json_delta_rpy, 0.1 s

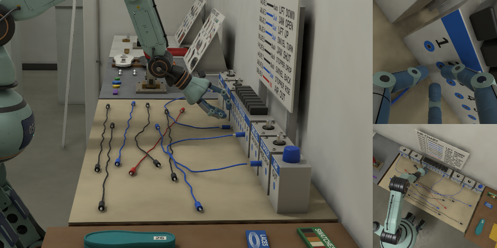R 649 137 840, 80 0 -60, 31 -85 42, 20, tips 0 -19 146, 16 9 147, -15 9 147. Base. Camera 401 -1763 1344, 7 96 -28, 100 -6 2

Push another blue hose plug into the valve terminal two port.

{"arm": {"position": {"x": -0.3, "y": -1.1, "z": -4.3}, "rotation": {"roll": 0.1, "pitch": 0.3, "yaw": -0.5}, "grip": 0.15}}
